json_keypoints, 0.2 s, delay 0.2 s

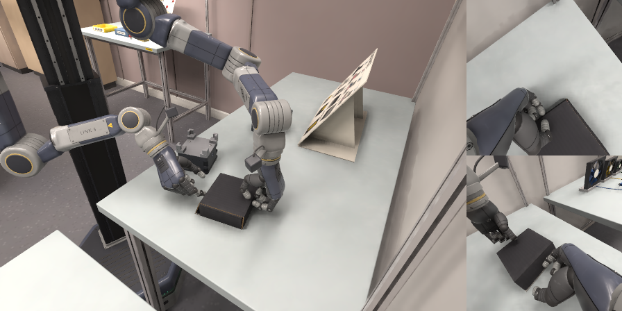R 411 186 34, 21 70 -68, 86 -46 -21, 27, tips 15 17 125, 15 76 125, 6 43 74, -10 40 66, -21 39 60. L 536 251 37, -49 -31 -82, -69 -44 58, 2, tips 17 -35 106, 18 -60 108, 7 -43 75, -10 -41 66, -22 -39 59. Base. Camera 904 -73 527, -65 48 -58, 58 82 3
{"right": {"points": [386.6, 101.8, 115.4, 391.1, 197.0, 38.8, 431.7, 175.3, 28.7], "thumb": [15.2, 17.4, 124.6], "index": [14.8, 75.9, 125.4], "middle": [6.4, 43.4, 74.4], "ring": [-10.0, 39.9, 66.1], "little": [-20.9, 39.1, 59.5]}, "left": {"points": [594.9, 288.2, 135.1, 528.7, 246.6, 43.3, 543.9, 256.1, 30.7], "thumb": [17.3, -34.9, 106.0], "index": [18.0, -60.3, 108.3], "middle": [6.5, -43.3, 74.5], "ring": [-9.8, -40.6, 66.3], "little": [-21.6, -39.4, 59.2]}, "base": [0.0, 0.0, 0.000]}

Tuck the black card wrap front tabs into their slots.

{"right": {"points": [395.5, 103.8, 116.9, 398.4, 199.9, 40.9, 441.1, 177.8, 30.6], "thumb": [15.4, 16.5, 124.3], "index": [15.5, 79.2, 125.9], "middle": [6.3, 43.6, 74.9], "ring": [-10.1, 40.3, 66.2], "little": [-20.5, 39.2, 59.6]}, "left": {"points": [594.3, 288.8, 136.6, 529.1, 246.9, 44.4, 542.9, 255.7, 32.9], "thumb": [17.2, -35.7, 107.2], "index": [18.2, -58.6, 107.7], "middle": [6.5, -43.3, 74.1], "ring": [-9.8, -40.6, 65.9], "little": [-21.2, -39.5, 58.4]}}
